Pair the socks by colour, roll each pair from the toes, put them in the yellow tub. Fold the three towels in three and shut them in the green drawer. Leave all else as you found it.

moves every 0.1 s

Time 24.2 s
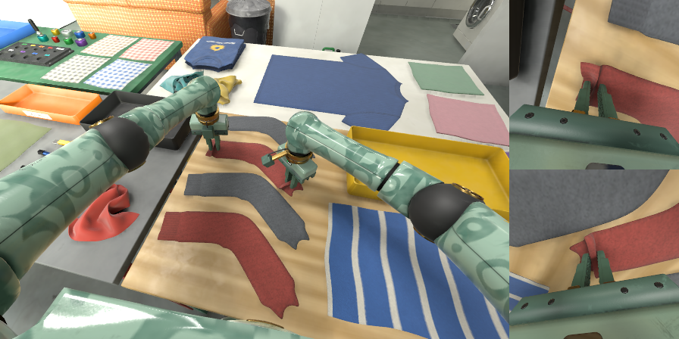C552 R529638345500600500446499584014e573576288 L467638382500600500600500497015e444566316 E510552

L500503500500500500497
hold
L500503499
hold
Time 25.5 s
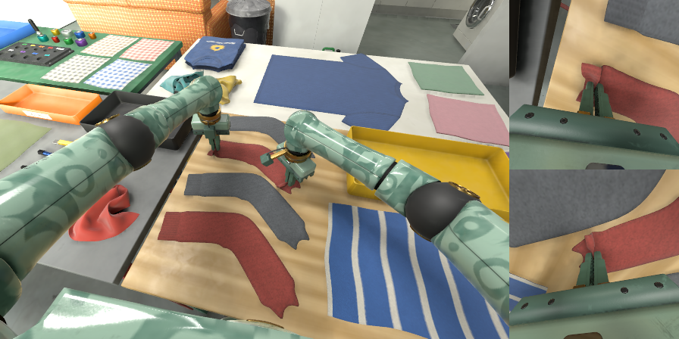C552 R528638346500600501446499584003e572575289 L468638383499600500600501497005e447565316 E510552

R500493500 L500494499
R500483500 L500484499
R500475499 L500476499
R500472498 L500472498
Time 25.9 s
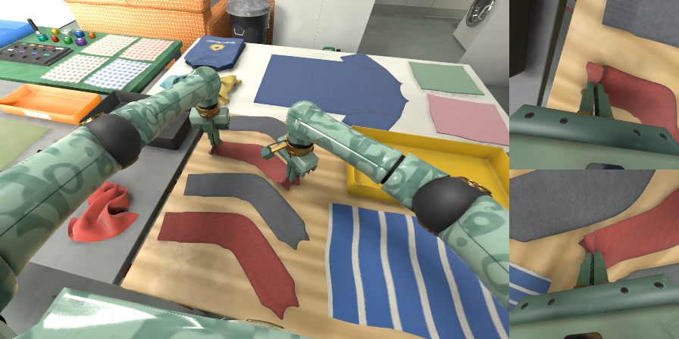C552 R528630346500600501446499584003e574573289 L468631382500600500600500497005e441565316 E510552

R500470498 L500470498
R499471498 L500471498
R499473498 L500473498
R500475498 L499475497
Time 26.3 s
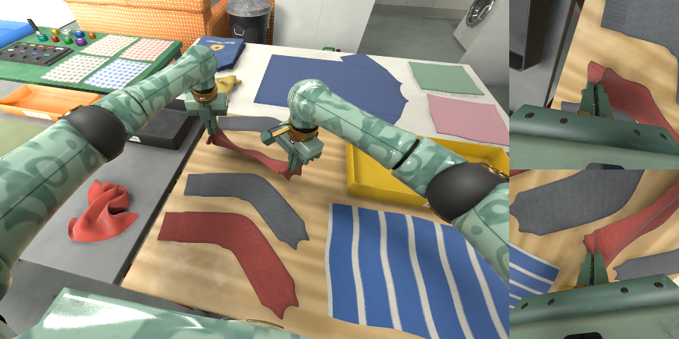C552 R528618345500600501446499584003e577567292 L468618381500600500600500497005e435561317 E510552

R500480496 L499480495
R498484493 L499484493
R496488485 L497487486
R495489476 L494488477
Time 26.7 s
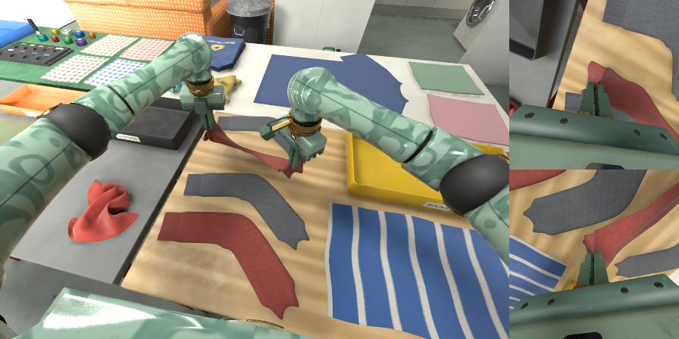C552 R527612341500600501446499584003e580563292 L468612378500600500600500497005e428560317 E510552

R493490469 L492490469e464501491
R492491466 L492492465e463499489
R493494466 L492495465
R493497468 L492497468
